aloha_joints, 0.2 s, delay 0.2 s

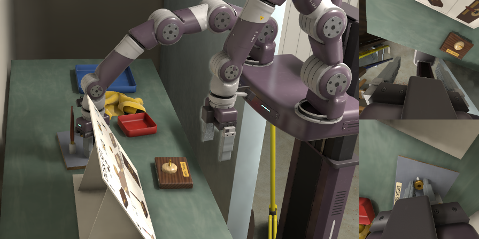R joints 0 72 16 48 0 44 -112, 587 -186 874, 0 0 -100, 92 38 0, 24. L joints -3 16 12 128 0 24 3, 352 173 1068, 0 0 -100, 0 -100 0, 94. Torso joints 825. Base. Camera 1005 1367 1847, -37 -81 -46, -92 37 8
[-0.057, 0.274, 0.217, 2.232, -0.003, 0.419, 0.059, 1.00, -0.004, 1.259, 0.271, 0.843, 0.004, 0.766, -1.963, 0.25, 0.825, 0.000, 0.000, 0.000]

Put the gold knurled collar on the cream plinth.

[-0.056, 0.273, 0.217, 2.234, -0.002, 0.418, 0.058, 1.00, -0.010, 1.127, 0.309, 0.944, 0.004, 0.756, -1.966, 0.00, 0.825, 0.000, 0.000, 0.000]
